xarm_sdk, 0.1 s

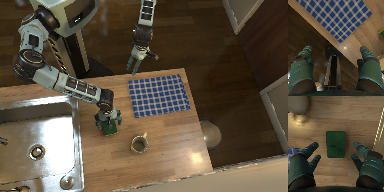R 548 -339 987, 13 -11 -99, -66 -75 0, 83, tips 19 -50 131, 19 50 131, -19 49 131, -19 -49 131. L 503 -35 1124, 0 0 -100, 0 -100 0, 112, tips 19 66 131, 19 -66 131, -19 -66 131, -19 66 131. Camera 764 -554 2048, -13 38 -92, 82 56 11
right.set_servo_cartesian([547.7, -339.2, 987.1, -179.9, -9.9, -41.1])
right.set_gripper_position(635)
right.move_thumb(18.6, -50.1, 131.1)
right.move_index(18.6, 49.6, 131.1)
right.move_middle(-18.6, 49.5, 131.1)
right.move_ring(-18.6, -49.5, 131.1)
left.set_servo_cartesian([502.5, -34.5, 1124.2, -179.9, 0.1, 0.0])
left.set_gripper_position(850)
left.move_thumb(18.6, 66.1, 131.0)
left.move_index(18.6, -66.2, 131.0)
left.move_middle(-18.6, -66.2, 131.0)
left.move_ring(-18.6, 66.2, 131.0)

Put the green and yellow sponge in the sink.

right.set_servo_cartesian([547.8, -339.3, 983.8, -179.9, -9.9, -41.1])
right.set_gripper_position(636)
right.move_thumb(18.6, -50.2, 131.1)
right.move_index(18.6, 49.8, 131.1)
right.move_middle(-18.6, 49.8, 131.1)
right.move_ring(-18.6, -49.8, 131.1)
left.set_servo_cartesian([502.6, -34.5, 1124.2, -179.9, 0.0, 0.0])
